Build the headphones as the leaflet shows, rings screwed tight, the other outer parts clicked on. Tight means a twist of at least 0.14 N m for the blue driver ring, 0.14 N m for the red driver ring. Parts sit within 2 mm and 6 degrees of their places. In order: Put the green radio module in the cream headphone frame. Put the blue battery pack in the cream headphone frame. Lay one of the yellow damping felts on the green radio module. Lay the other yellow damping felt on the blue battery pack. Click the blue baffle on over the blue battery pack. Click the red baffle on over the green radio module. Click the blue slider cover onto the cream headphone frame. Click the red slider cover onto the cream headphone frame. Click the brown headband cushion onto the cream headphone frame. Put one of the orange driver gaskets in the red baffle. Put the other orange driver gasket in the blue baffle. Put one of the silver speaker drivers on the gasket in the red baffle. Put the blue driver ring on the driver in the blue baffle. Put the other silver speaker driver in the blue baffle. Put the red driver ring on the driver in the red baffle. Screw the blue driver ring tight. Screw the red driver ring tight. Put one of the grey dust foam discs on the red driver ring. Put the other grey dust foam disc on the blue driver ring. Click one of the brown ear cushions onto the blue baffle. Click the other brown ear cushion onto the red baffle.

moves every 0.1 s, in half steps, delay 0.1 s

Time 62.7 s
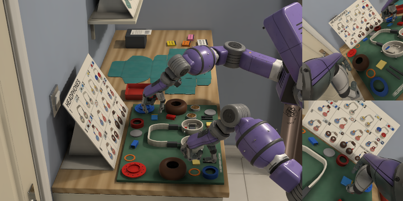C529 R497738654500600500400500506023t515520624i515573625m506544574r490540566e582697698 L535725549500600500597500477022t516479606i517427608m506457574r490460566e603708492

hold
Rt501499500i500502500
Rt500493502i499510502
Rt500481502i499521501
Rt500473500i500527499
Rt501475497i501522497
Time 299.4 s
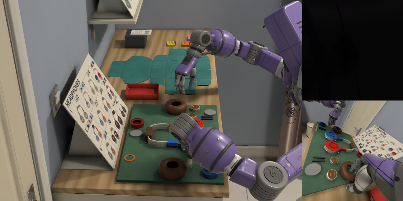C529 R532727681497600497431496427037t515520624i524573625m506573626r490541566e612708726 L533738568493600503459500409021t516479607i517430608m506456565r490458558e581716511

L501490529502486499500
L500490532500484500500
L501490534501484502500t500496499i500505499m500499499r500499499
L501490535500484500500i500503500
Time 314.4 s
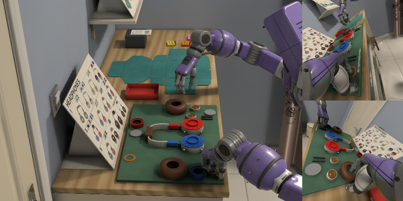C529 R532728681497600497431496427037t515520624i524573625m506573626r490540566e612709726 L550747560500600500542500409002t517465606i518439608m506457574r490460567e611715488

Li501505500
Lt500499500i501505500
Lt500498500i500505500
Lt500497500i500505500
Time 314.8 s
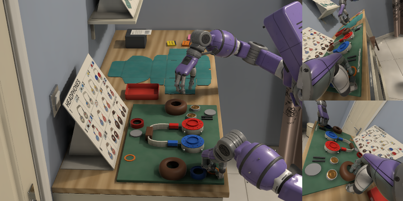C529 R532728681497600497431496427037t515520624i524573625m506573626r490541566e612709726 L550748560500600500543500409000t517464606i519444608m506457574r490460567e611715488

Li500504500
Lt500496500
Lt500500499i500501499
L499498498t501498498i501503498m500500499r500500498
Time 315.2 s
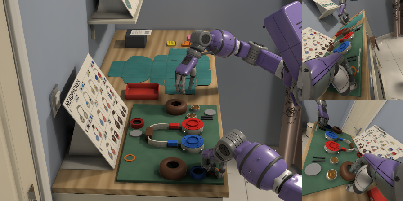C529 R532727681497600497431496427037t515520624i524573625m506573626r490541566e612709726 L550747560500600500542500409000t517461607i519446608m506457574r490460567e611715488

L499496498t501497497i501504497m500500497r500500497
L500490500
L502486499i500504498m500500497r500500497
L500488500t500498499i500503499m500500497r500500497
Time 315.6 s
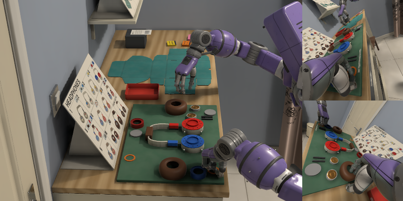C529 R532727681497600497431496427037t515520624i524573625m506573626r490541566e612709726 L550746560500600500542500409000t518462606i519446608m506457571r490460564e611715488

Lm500500497
Lr500499498
hold
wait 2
L501492502
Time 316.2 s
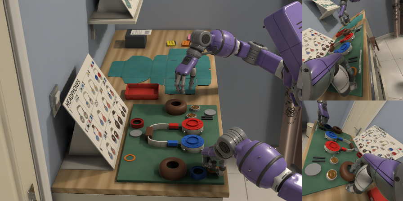C529 R532727681497600497431496427037t515520624i524573625m506573626r490541566e612709726 L550745560500600500542500409000t518462606i519447608m506457568r490459560e610714488

L500486506
L499480511
L498480513
L496480518
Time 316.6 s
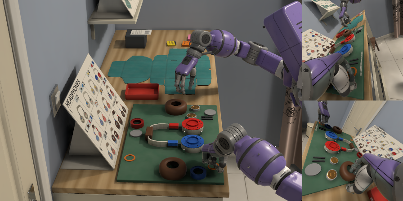C529 R532727681497600497431496427037t515520624i524573625m506573626r490540566e612709726 L550742561500600500542500409000t518462606i519447608m506457568r490459560e609714489

L494480525
L492482532
L492486539
L491488541
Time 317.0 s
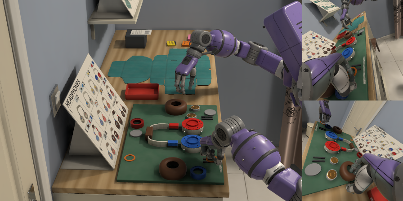C529 R532727681497600497431496427037t515520624i524573625m506573626r490541566e612709726 L549738567500600500542500409000t518462606i519447608m506457568r490459560e604714492

L491488543
L490488546
L489488548
L489490548500498500500
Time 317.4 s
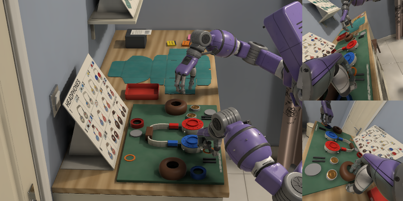C529 R532727681497600497431496427037t515520624i524573625m506573626r490541566e612709726 L547736576500600500542500409000t518462606i519447608m506457568r490459560e595715497

L489492550e463494529
L489494550
L490496552501498502500
L490500552
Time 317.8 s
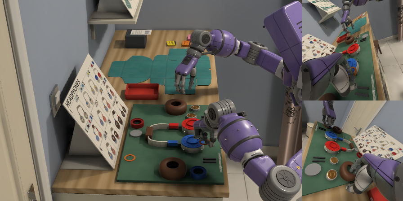C529 R532727681497600497431496427037t515520624i524573625m506573626r490541566e612708726 L545734586500600500543499410000t518462606i519447608m506457568r490459560e587714504

L488500553
L488500553500498500500
L488500553
L489498550
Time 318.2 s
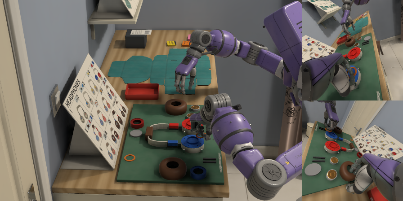C529 R532728681497600497431496427037t515520624i524573625m506573626r490541566e612708726 L542734597500600499545499411000t518462606i519447608m506457568r490459560e580714512

L491498549503498501500
L493500549
L492500547
L492500545500498500500e479490537
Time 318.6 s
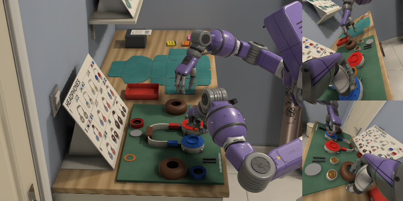C529 R532727681497600497431496427037t515520624i524573625m506573626r490541566e612708726 L541734608500600500546500411000t518462606i519447608m506457568r490459560e574714520

L492502545
L491504543
L492504540
L493506536
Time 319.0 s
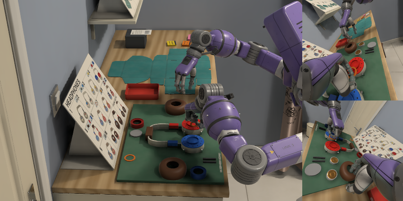C529 R532727681497600497431496427037t515520624i524573625m506573626r490541566e612709726 L539734617500600500546500411000t518462606i519447608m506457568r490459560e570713528

L492508534
L493508530
L496506527
L497508522
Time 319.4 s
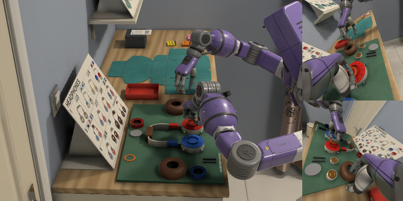C529 R532727681497600497431496427037t515520624i524573625m506573626r490541566e612709726 L537736624500600500546500411000t518462606i519447608m506457568r490459560e567713534

L497508516
L499506509
hold
hold
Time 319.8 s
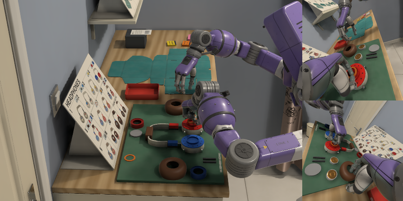C529 R532727681497600497431496427037t515520624i524573625m506573626r490541566e612709726 L537737627500600500546500411000t518462606i519447608m506457568r490459560e566714537

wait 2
L500504500
L500508500
L500508500
hold
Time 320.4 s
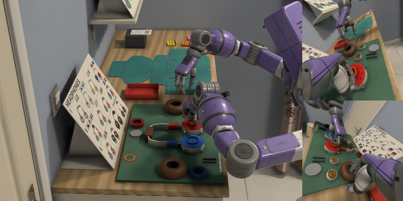C529 R532727681497600497431496427037t515520624i524573625m506573626r490541566e612709726 L537738627500600500546500411000t518462606i519447608m506457568r490459560e566714537

hold
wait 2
L501500502
hold
hold
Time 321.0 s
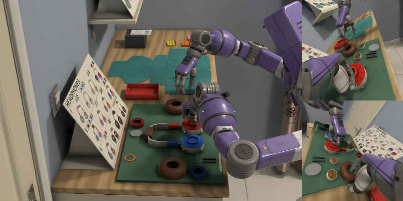C529 R532727681497600497431496427037t515520624i524573625m506573626r490541566e612709726 L537738627500600500546500411000t518462606i519447608m506457568r490459560e566715537

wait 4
L500502500
hold
L500504500
hold
L502504499
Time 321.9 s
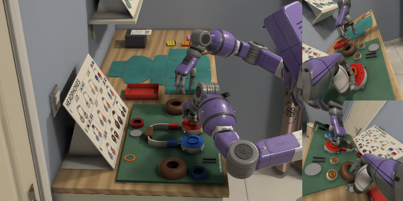C529 R532727681497600497431496427037t515520624i524573625m506573626r490541566e612709726 L537739627500600500546500411000t518462606i519447608m506457568r490459560e566715537

hold
L500502500
hold
hold
hold
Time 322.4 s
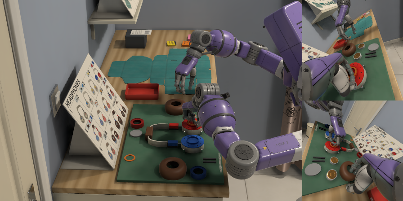C529 R532727681497600497431496427037t515520624i524573625m506573626r490541566e612709726 L537739627500600500546500411000t518462606i519447608m506457568r490459560e567715537

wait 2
L500502500t500499500i500501499
Lt500499500i500501500
Lt500501500i500499500
Lt500502500i500498500
Lt500503500i500497500
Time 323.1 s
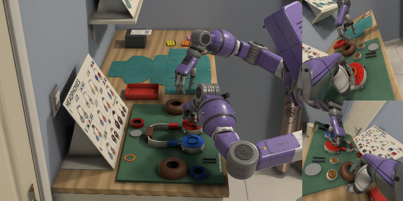C529 R532727681497600497431496427037t515520624i524573625m506573626r490541566e612709726 L537739627500600500546500411000t518462606i519447608m506457568r490459560e567715537

Lt500504500i499496500
Lt500505501
Lt500505501
Lt500504501i500499500
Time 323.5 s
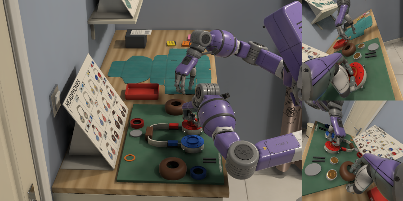C529 R532727681497600497431496427037t515520624i524573625m506573626r490541566e612709726 L537739627500600500546500411001t518466606i518443608m506457568r490459560e567715537

Li500498500m500500501r500500501
Lt500498500m500500502r500501503
Lt500497500m500500504r500501504
Lm500500504r500501504
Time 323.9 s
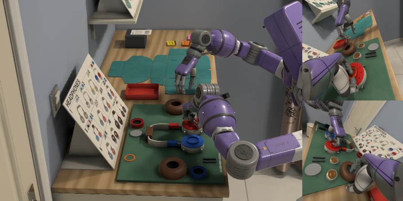C529 R532727681497600497431496427037t515520624i524573625m506573626r490541566e612709726 L537739627500600500546500411005t517469607i518441608m506457569r490459561e567715537

Lm500500502
Lm500500502r500500502
Lm500500502
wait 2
R501500496t500495500i500505500m500505499 L500490500t500503500i499497500
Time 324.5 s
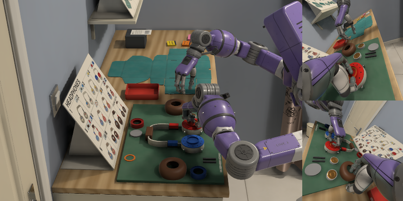C529 R532727681497600497431496427037t515520624i524573625m506573626r490540566e612709726 L537739627500600500546500411003t517466607i518440608m506457574r490460566e567715537

R501500491t500493500i500507500m500507499 L499480496
R500500487 L491474492500498500500
R502500487500502500500m500503500 L483476487
R501502485 L472482480500496500500
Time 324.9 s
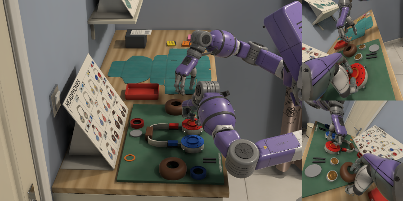C529 R533727679497600497431496427049t515515624i524579625m506579625r490541566e611709726 L537736626500600500547500412007t517469607i518438608m506457574r490460566e566714537

R501502483500502500500 L466490473500494500500
R502502480500502500500 L463494470500492500500e504490486
R504502480 L460494469500492500500
R503502478500502500500 L457492466500492500500
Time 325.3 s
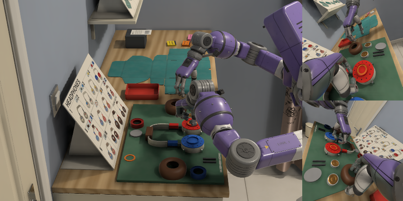C529 R533728676497600497430496428051t515514624i524580625m506580625r490541566e611709725 L530734621500600500550500414007t517469607i518437608m506457574r490460566e567712535

R503502476500502500500 L454494465500492500500
R503504476 L451496461500490500500
R503504476500502500500 L449500462500490500500
R503506476500504500500 L448502458498490501500
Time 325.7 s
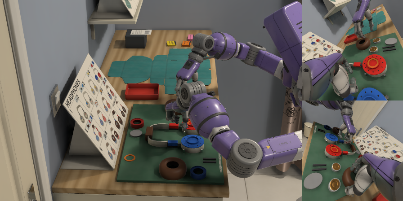C529 R533728671497600497429496429051t515514624i524580625m506580625r490541566e609709725 L521732614501600500556500417007t517469607i518437608m506457574r490460566e567711533

R504506475 L448504458498490501500
R506506475500502500500 L447506456501490502500
R506504475500502500500 L446506457501490502500
R504506473500504500500 L445508455500490500500
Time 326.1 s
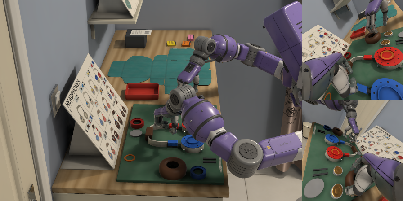C529 R534729666497600497428496431051t515514624i524580625m506580625r490541566e608709724 L510733605501600500561500421007t517469607i518437608m506457574r490460566e568711533

R504506473 L448506458500492500500
R504506475500502500500 L448506458498492501500
R504506475498502501500 L451506460499490503500
R503508478498504501500 L453508461501490502500
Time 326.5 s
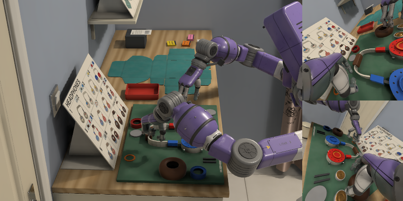C529 R535731660497600498427496432051t515514624i524580625m506580625r490541566e607710723 L498734596501600500566499425007t517469607i518437608m506457574r490460566e567711534

R503508478e494496496 L454510463500492500500
R504508480 L456512464500492500500
R503510482 L458516468499492503500
R502514487 L463524470499494503500
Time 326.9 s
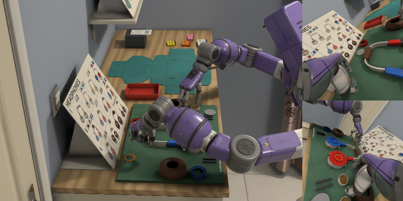C529 R536732656497600497425495434051t515514624i524580625m506580625r490541566e605709722 L489736589501600500571500429007t517469607i518437608m506457574r490460566e566709537

R503514489500502500500 L469526477500494500500
R501512491 L475528483
R501512491 L481528487500496500500
R502510493 L484526491
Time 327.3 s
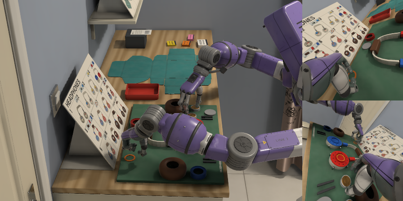C529 R536735653497600497425496434051t515514624i524580625m506580625r490541566e605711722 L482741583501600501574500432007t517469607i518437608m506457574r490460566e565710541

R501510496 L485522488499498503500
hold
hold
R502500499 L500500500
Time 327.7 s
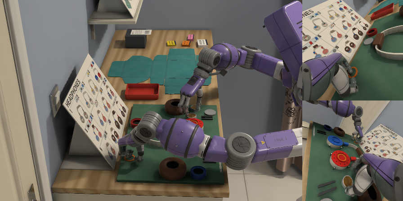C529 R536737652497600497425496434051t515514624i524580625m506580625r490540566e605711722 L479746581500600500574500433007t517469607i518437608m506457574r490460566e565711543

hold
R500500500
hold
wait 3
L500504500
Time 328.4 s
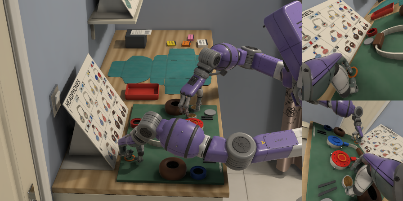C529 R536737652497600497425495434051t515514624i524580625m506580625r490541566e605711722 L479746581500600500574500433007t517469607i518437608m506457574r490460566e565711543

L501506502
L503506501
L502504499
hold
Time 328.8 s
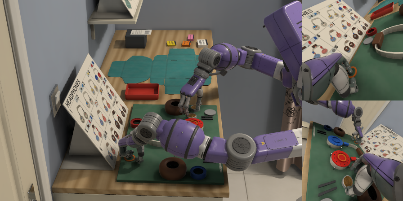C529 R536737652497600497425495434051t515514624i524580625m506580625r490541566e605711722 L480747582500600500574500433007t517469607i518437608m506457574r490460566e565712542

L500502500
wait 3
L500502500
hold
L500504500
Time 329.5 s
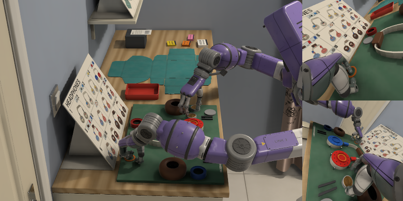C529 R536737652497600497425495434051t515514624i524580625m506580625r490541566e605711722 L480747581500600500574500433007t517469607i518437608m506457574r490460566e565712542

hold
L500504500
hold
Li500499500
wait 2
Lt500495500i500504500
hold
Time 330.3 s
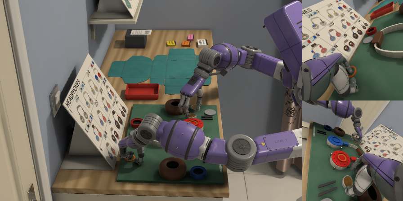C529 R536737652497600497425495434051t515514624i524580625m506580625r490541566e605711722 L480748581500600500574500433007t517469606i518437607m506457574r490460566e565713542

hold
L500504500i500505500
Lt500499500
Lt500499500i501505500
